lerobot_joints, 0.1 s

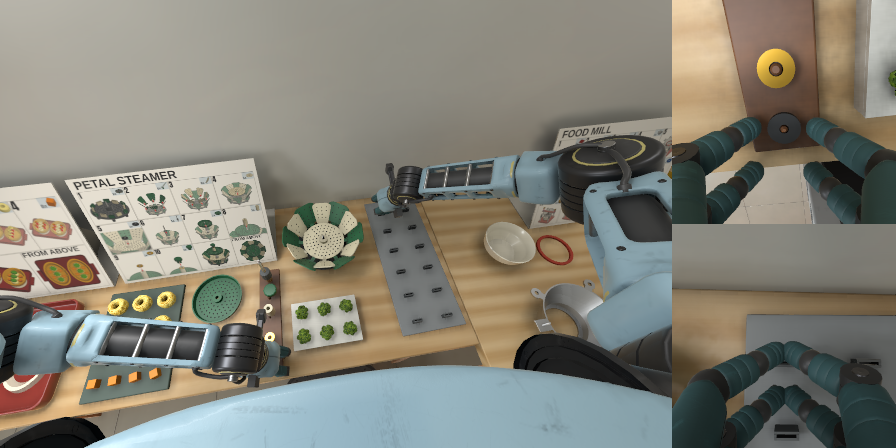R joints 80 39 -120 83 -124 38 -24, 570 -228 67, 42 1 -91, 4 -100 0, 0, tips 18 -5 131, 19 6 132, -19 6 131, -19 -5 131. L joints 53 45 -117 128 -146 71 2, 197 135 30, -2 1 -100, -13 -99 0, 31, tips 19 23 131, 19 -24 131, -19 -23 131, -19 23 131. Torso joints 839. Base. Head -9 57. Camera 123 -11 706, 53 -8 -84, -15 -99 0
{"right_j1.pos": 79.8, "right_j2.pos": 39.2, "right_j3.pos": -120.3, "right_j4.pos": 83.2, "right_j5.pos": -124.2, "right_j6.pos": 38.4, "right_j7.pos": -23.6, "right_grip.pos": 0, "right_thumb_x.pos": 18.5, "right_thumb_y.pos": -5.4, "right_thumb_z.pos": 131.1, "right_index_x.pos": 18.6, "right_index_y.pos": 6.1, "right_index_z.pos": 131.7, "right_middle_x.pos": -18.6, "right_middle_y.pos": 6.3, "right_middle_z.pos": 131.3, "right_ring_x.pos": -18.6, "right_ring_y.pos": -5.4, "right_ring_z.pos": 131.4, "left_j1.pos": 53.2, "left_j2.pos": 45.1, "left_j3.pos": -116.9, "left_j4.pos": 128.1, "left_j5.pos": -145.5, "left_j6.pos": 71.5, "left_j7.pos": 2.3, "left_grip.pos": 27, "left_thumb_x.pos": 18.6, "left_thumb_y.pos": 23.1, "left_thumb_z.pos": 131.5, "left_index_x.pos": 18.6, "left_index_y.pos": -23.7, "left_index_z.pos": 131.4, "left_middle_x.pos": -18.6, "left_middle_y.pos": -22.9, "left_middle_z.pos": 131.3, "left_ring_x.pos": -18.6, "left_ring_y.pos": 22.9, "left_ring_z.pos": 131.2, "t1.pos": 839.3, "forward.pos": 0.0, "left.pos": 0.0, "turn_left.pos": 0.0, "pan.pos": -8.7, "tilt.pos": 57.2}

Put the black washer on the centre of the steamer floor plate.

{"right_j1.pos": 80.0, "right_j2.pos": 39.3, "right_j3.pos": -120.2, "right_j4.pos": 83.4, "right_j5.pos": -124.1, "right_j6.pos": 38.5, "right_j7.pos": -23.6, "right_grip.pos": 0, "right_thumb_x.pos": 18.5, "right_thumb_y.pos": 0.8, "right_thumb_z.pos": 128.5, "right_index_x.pos": 18.6, "right_index_y.pos": -4.3, "right_index_z.pos": 126.8, "right_middle_x.pos": -18.6, "right_middle_y.pos": -3.2, "right_middle_z.pos": 127.3, "right_ring_x.pos": -18.6, "right_ring_y.pos": 3.7, "right_ring_z.pos": 127.4, "left_j1.pos": 54.1, "left_j2.pos": 44.7, "left_j3.pos": -117.8, "left_j4.pos": 127.9, "left_j5.pos": -145.3, "left_j6.pos": 70.9, "left_j7.pos": 2.8, "left_grip.pos": 27, "left_thumb_x.pos": 18.6, "left_thumb_y.pos": 23.1, "left_thumb_z.pos": 131.5, "left_index_x.pos": 18.6, "left_index_y.pos": -23.9, "left_index_z.pos": 131.5, "left_middle_x.pos": -18.6, "left_middle_y.pos": -23.4, "left_middle_z.pos": 131.4, "left_ring_x.pos": -18.6, "left_ring_y.pos": 23.4, "left_ring_z.pos": 131.4, "t1.pos": 838.5, "forward.pos": -0.1, "left.pos": 0.2, "turn_left.pos": 0.0, "pan.pos": -8.6, "tilt.pos": 57.2}
